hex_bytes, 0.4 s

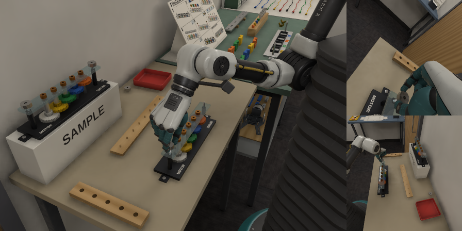R -5 506 564, -8 100 3, -53 -1 -85, 9, tips 15 30 124, 15 63 125, 7 44 63, -10 42 57, -22 42 51. Base. Camera 608, 0 59 81, 100 0 0

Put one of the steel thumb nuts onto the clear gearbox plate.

8057F9812800800800FFF800800800800800800800800800800800800800800800800800800
